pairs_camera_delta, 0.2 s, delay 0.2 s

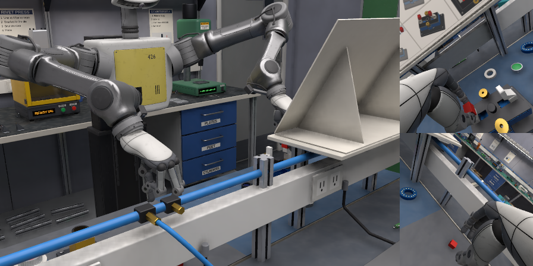R -81 136 839, 2 96 28, 84 13 -53, 35, tips 14 24 135, 26 78 137, 6 73 134, -11 43 71. L 271 28 1251, 1 96 27, -64 -20 74, 7, tips 16 -34 134, 17 -65 135, 7 -49 68, -11 -47 60. Camera 501, -2 -96 -27

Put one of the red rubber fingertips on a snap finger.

R: position x=+0 y=+0 z=+0 grip=+39 thumb thumb_x=-5 thumb_y=-34 thumb_z=-1 index index_x=-9 index_y=+35 index_z=-2 middle middle_x=+0 middle_y=-25 middle_z=-50 ring ring_x=+0 ring_y=+0 ring_z=+0 | L: position x=+0 y=+1 z=+0 grip=-7 thumb thumb_x=+4 thumb_y=-35 thumb_z=-15 index index_x=+7 index_y=+33 index_z=-17 middle middle_x=+0 middle_y=+0 middle_z=+0 ring ring_x=+0 ring_y=+1 ring_z=+0
